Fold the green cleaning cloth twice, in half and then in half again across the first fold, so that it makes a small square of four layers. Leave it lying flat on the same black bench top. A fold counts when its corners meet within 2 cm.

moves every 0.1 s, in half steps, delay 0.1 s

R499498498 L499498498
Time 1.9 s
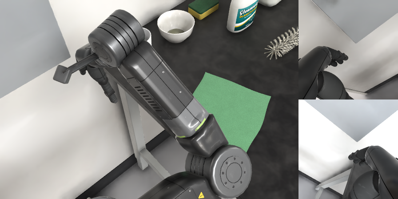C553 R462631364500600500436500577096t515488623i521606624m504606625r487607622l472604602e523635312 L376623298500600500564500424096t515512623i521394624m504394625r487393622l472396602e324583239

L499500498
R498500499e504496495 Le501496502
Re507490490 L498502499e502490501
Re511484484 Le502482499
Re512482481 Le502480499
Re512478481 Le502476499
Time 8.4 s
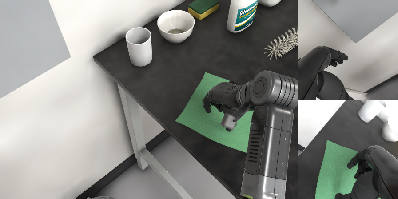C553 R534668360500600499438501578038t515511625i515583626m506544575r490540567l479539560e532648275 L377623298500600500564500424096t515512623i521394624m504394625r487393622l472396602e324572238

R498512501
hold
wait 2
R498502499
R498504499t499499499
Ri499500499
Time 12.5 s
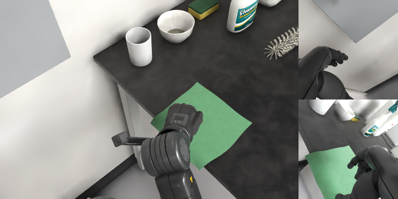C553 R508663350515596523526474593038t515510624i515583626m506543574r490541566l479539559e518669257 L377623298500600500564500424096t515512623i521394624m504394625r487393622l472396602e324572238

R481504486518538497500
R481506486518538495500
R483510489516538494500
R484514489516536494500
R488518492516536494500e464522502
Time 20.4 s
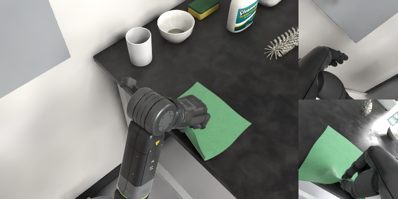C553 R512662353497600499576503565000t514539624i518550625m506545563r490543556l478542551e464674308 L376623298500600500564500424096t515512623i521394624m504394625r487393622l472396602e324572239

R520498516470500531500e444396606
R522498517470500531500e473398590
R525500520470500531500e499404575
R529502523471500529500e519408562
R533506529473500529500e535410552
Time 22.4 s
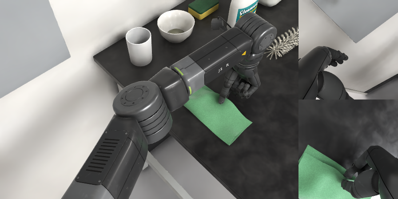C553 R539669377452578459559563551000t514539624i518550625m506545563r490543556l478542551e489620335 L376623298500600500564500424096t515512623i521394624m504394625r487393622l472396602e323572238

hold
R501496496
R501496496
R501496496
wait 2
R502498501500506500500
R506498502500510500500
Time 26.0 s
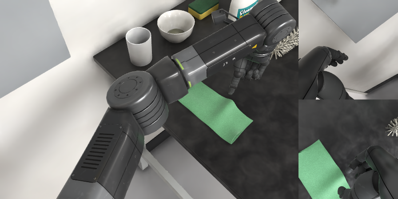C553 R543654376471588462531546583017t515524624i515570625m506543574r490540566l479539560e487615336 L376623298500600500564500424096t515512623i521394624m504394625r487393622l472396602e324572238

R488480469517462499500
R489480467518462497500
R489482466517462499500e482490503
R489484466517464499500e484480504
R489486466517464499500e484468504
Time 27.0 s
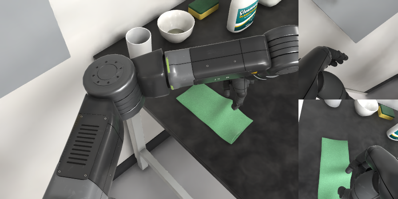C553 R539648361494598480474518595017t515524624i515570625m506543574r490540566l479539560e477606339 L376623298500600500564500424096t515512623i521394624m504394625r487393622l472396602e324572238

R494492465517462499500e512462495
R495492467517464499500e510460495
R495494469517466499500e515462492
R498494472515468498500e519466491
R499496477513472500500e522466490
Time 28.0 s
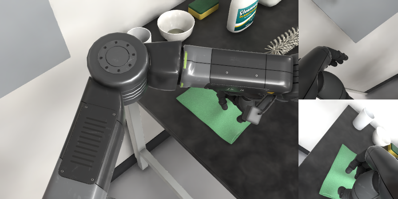C553 R538647352500600500436500577017t515524624i515570625m506543574r490540566l479539560e482590336 L376623298500600500564500424096t515512623i521394624m504394625r487393622l472396602e324572238

hold
Re501512502
Re500530506
Re500542508
Re500538506
R499498498
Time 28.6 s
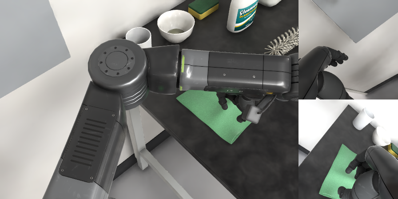C553 R538647352500600499436501577017t515524624i515570625m506543574r490540566l479539560e481595337 L376623298500600500564500424096t515512623i521394624m504394625r487393622l472396602e324572238

hold
hold
hold
R498500501t500499500i500501500
R491512510t500494500i500506500e494494500
R481528522500498500500t500488500i500511500e487486500
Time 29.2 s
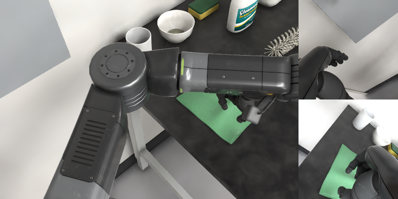C553 R538648352500600500436501577020t515522624i515572625m506543574r490540566l479539560e481597337 L376623298500600500564500424096t515512623i521394624m504394625r487393622l472396602e324572238

R472548531t500488500i500512500e484476499
R471560535500496500500e490474497
R474566530e497482497
R481564522501496498500e504498499
R488558511e506514502
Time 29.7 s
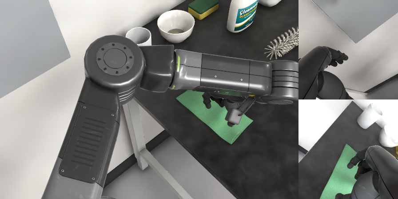C553 R532660359500600499435501576037t515511624i515583625m506543574r490540566l479539560e479593337 L376623298500600500564500424096t515512623i521394624m504394625r487393622l472396602e324572238

R494550507e508520502
R498538501e510516501
R498524499
R499512498
hold
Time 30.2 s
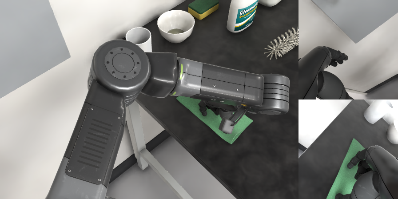C553 R531671361500600499434501575038t515510624i515583625m506543574r490540566l479539560e480595337 L376623298500600500564500424096t515512623i521394624m504394625r487393622l472396602e324572238

hold
hold
R493502496500514500500
R488500492500526500500
R483500489500538500500
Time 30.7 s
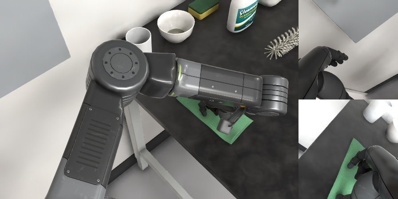C553 R531671361501600500440501580038t514510624i515583625m506543574r490540566l479539560e478595338 L376623298500600500564500424096t515512623i521394624m504394625r487393622l472396602e324572238

R481500488500540500500t502500500
R478500489499542502500
R478500491499542502500
R479500494500542500500t502500500
R478500496500542500500
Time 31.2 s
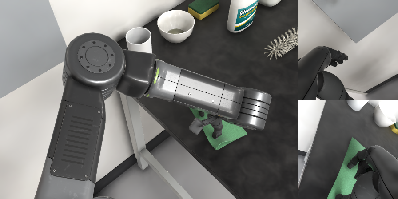C553 R526671359500600499470501595038t515510624i515583625m506543574r490540566l479539560e468591339 L376623298500600500564500424096t515512623i521394624m504394625r487393622l472396602e324572238

R478500498500542500500
R477500500500542500500e456482495
R477500500500542500500
R477500501500542500500i499500500
R477500501500544500500
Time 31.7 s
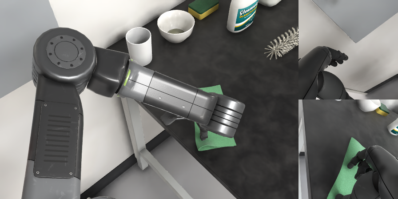C553 R521671359500600499505501600038t515510624i515583625m506543574r490540566l479539560e456587338 L376623298500600500564500424096t515512623i521394624m504394625r487393622l472396602e324572238

R478500504500542500500
R478500504500542500500
R477500506500542500500t502500501i501500500
R477500508502544501500e450490485
R476500510500542500500e451488483
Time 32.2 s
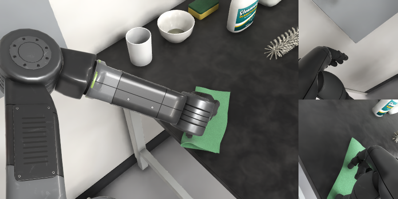C553 R516671361500600499539501592039t515510625i515583625m506543574r490540566l479539560e443585335 L376623298500600500564500424096t515512623i521394624m504394625r487393622l472396602e324572239

R476500512500542500500e453488482
R478502512500542500500t502499500i500499500e460484482
R478502512502542501500t501504500i501494500m500500499r500500499l500500499e468482482
R479502515502540501500t501510499i501488499m500500497r500500497l500500497e478478483
R481502513500534500500t501514499i501486499e486478485
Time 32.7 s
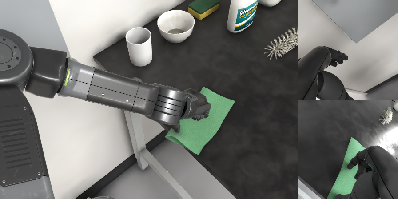C553 R512671363499600499565501576036t514510625i515580625m506543573r490540565l479539559e436582332 L376623298500600500564500424096t515512623i521394624m504394625r487393622l472396602e324572239

R486500513501528498500t502511499i501491499m500500497r500500497l501501497e495478488
R491500508i500495500m500500497r500500497
Rm500500497l501501498
R498500499502502501500t501502500m500500497r500501498l500500498
R498500499l500500499
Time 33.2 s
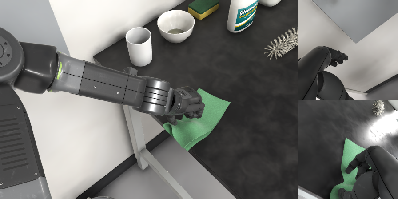C553 R510671366500600499576501565020t514521624i516569625m506543568r490540561l479540554e434577329 L376623298500600500564500424096t515512623i521394624m504394625r487393622l472396602e324572239

Rm500500501r500501500
R499500502500506500500t501500500m500500502r500500501l500500502
R500500506500516500500i500500501m500500503r500500502
R500502513500524500500m500500503r500500502l500499502
R502502513500530500500r500500502l501499502e589426487
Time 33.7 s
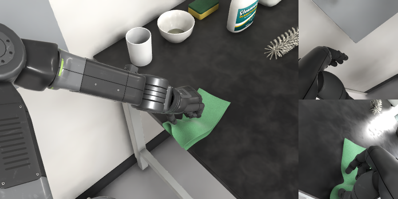C553 R510671367499600499582501558020t514521624i516568625m506543570r490541562l478540556e437573328 L376623298500600500564500424096t515512623i521394624m504394625r487393622l472396602e324572239

R504502516500528500500t501501501m500500502r500500502e642408477
R501500517502524501500i499501500e652422474
R499500510500516500500t501502500l500500501e612458481
R498502506500510500500t502503500
R498502501500504500500i500499500
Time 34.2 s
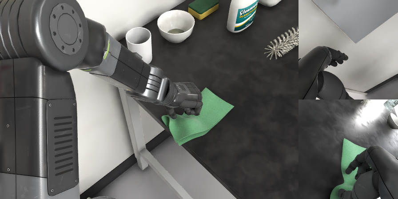C553 R511671370499600499590501543020t513521624i515568625m506543572r490541564l479539558e462558323 L377623298500600500564500424096t515512623i521394624m504394625r487393622l472396602e324572239

Rm500501501
Rr500500501
hold
R501500498
R499496498
R499488498
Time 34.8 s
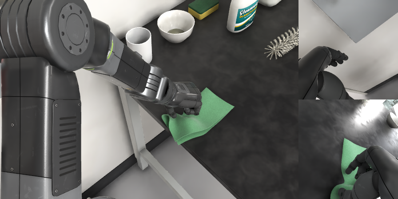C553 R510671370499600499591501542019t514522624i515568625m506544572r490541565l479539558e465557323 L376623298500600500564500424096t515512623i521394624m504394625r487393622l472396602e324572239

R498480499503496497500
R499472498504494493500
R495470490507490492500t500499500i500504500m500500502r500500501l500500501e432502497
R494472479505490491500t500493500i500510500
R492474471505488491500t500488500i500515500e467486484
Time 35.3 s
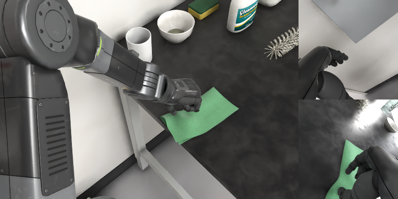C553 R510666370502600502589497546019t515523624i515569625m507544573r490541565l479539558e458556321 L376623298500600500564500424096t515512623i521394624m504394625r487393622l472396602e324572238

R488476457508486488500i500511500e535458467
R482478442510482486500
R479484436513480485500
R479490436511480484500t500499500
R482496449508484486500
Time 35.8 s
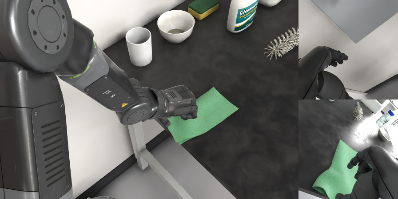C553 R507661359512599509581485556037t515511624i515583625m506544574r490541566l479539559e464547313 L376623298500600500564500424096t515512623i521394624m504394625r487393622l472396602e324572239

R484500464507488490500
R489500482504492495500
hold
hold
hold
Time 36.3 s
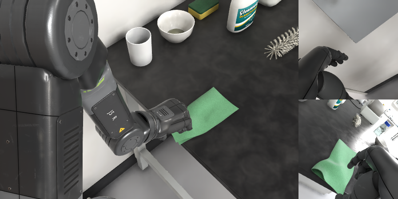C553 R504661352518597516574476563038t515510624i515583625m506544574r490541566l479539559e470546311 L376623298500600500564500424096t515512623i521394624m504394625r487393622l472396602e324572239

hold
hold
R508496515501506498500
R517496534503514497500
R524498553504520495500
R526502560504524493500
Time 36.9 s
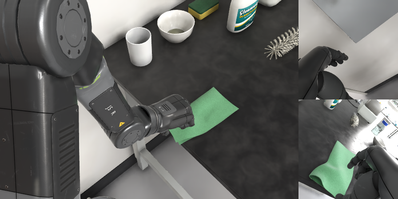C553 R507661358521597515578474556038t515510624i515583625m506544574r490541566l479539559e466548314 L376623298500600500564500424096t515512623i521394624m504394625r487393622l472396602e324572239

R523508557504526493500e450542542
R519514547504524495500e461544539
R513520533503516497500
R510524522503510497500
R505524510
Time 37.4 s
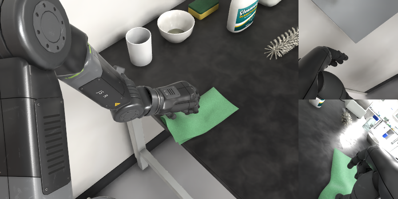C553 R512665369527595513585469542038t515510624i515583625m506544574r490541566l479539559e457558323 L376623298500600500564500424096t515512623i521394624m504394625r487393622l472396602e324572239

R503520505
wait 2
R501502498t501499500
Rt501498500
R501502498
R498502493500490500500
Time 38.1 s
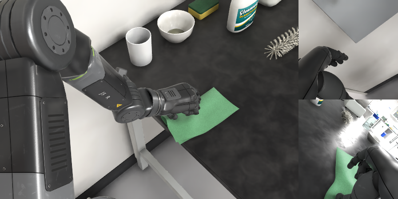C553 R513668369528595514586469542037t515511624i515583625m506544574r490541566l479539559e458560325 L376623298500600500564500424096t515512623i521394624m504394625r487393622l472396602e324572239

R492502483500476500500
R488502476500466500500
R485502473500464500500t499496501
R488502478500474500500
R491502487500486500500t499495500
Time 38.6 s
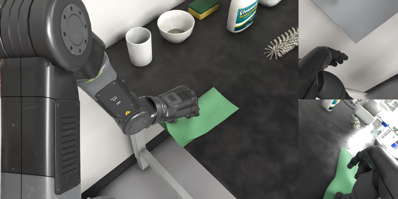C553 R511668366524595519575469558035t516513625i515583625m506544574r490541566l479539559e467557322 L376623298500600500564500424096t515512623i521394624m504394625r487393622l472396602e324572239

Rt498493500
hold
Rt498493500
R497502495t499492500
R494502492
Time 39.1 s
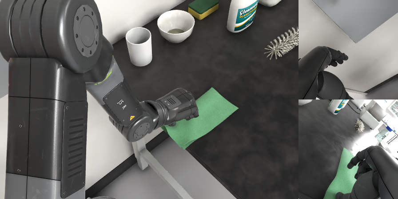C553 R510668366523595520573469561036t515512625i515583625m506544574r490541566l479539559e468556321 L376623298500600500564500424096t515512623i521394624m504394625r487393622l472396602e324572239

R490502491t499492500
R488502492t499492500
R488502492t499492499
Rt500492499
R493502496501498498500
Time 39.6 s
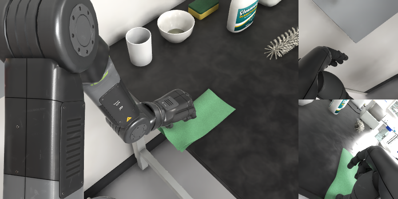C553 R508668365523595520573469561040t514509624i515583625m506544574r490541566l479539559e467556321 L376623298500600500564500424096t515512623i521394624m504394625r487393622l472396602e324572239

R495488496504500495500
R494474492507502492500t501496500
R489462480510504488500t501499501
R482464463512502487500t501504501e476486489
R475480445512502487500t501506500e480498498
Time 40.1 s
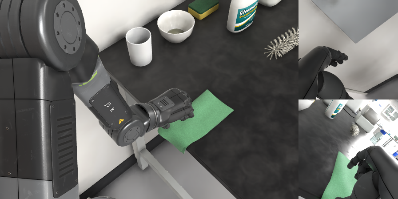C553 R506662362530592524572461558043t515506624i515583625m506544574r490541566l479539559e462553319 L376623298500600500564500424096t515512623i521394624m504394625r487393622l472396602e324572238

R471502435510504488500
R474526438507504490500
R479540452510504488500e427572549
R490542472513502485500e343612545
R493540488514500481500e293650522
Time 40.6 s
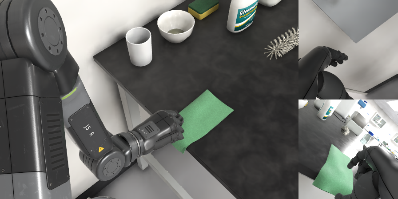C553 R502667350539587530569451553038t516510624i515583625m506544574r490541566l479539559e455560325 L377623298500600500564500424096t515512623i521394624m504394625r487393622l472396602e324572239

R492538498514500481500e315656497
R507534506510500486500e408618500
R524522518506500493500e486560513
R537512523e523522519
R532498524502500499500e525502516
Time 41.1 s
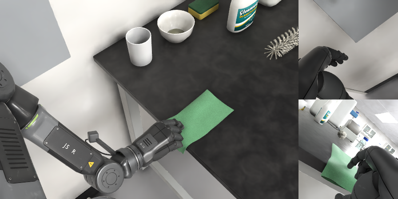C553 R504674352548579537563439548038t516510624i515583625m506544574r490541566l479539559e424590329 L376623298500600500564500424096t515512623i521394624m504394625r487393622l472396602e324573239

R521502514
R507494506
hold
hold
hold
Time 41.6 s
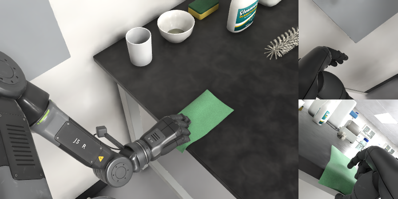C553 R507674355549579538562438548038t516510624i515583625m506544574r490541566l479539559e427590331 L376623298500600500564500424096t515512623i521394624m504394625r487393622l472396602e324572239

R501498498
hold
R501498498
R501498498
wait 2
R502498499
R504498501
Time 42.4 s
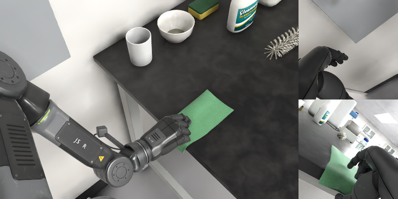C553 R508675355549579538562438548038t516510624i515583625m506544574r490541566l479539559e427590331 L376623298500600500564500424096t515512623i521394624m504394625r487393622l472396602e324572239

R504492501
R501486498
R497480495
R494480492
R492478491
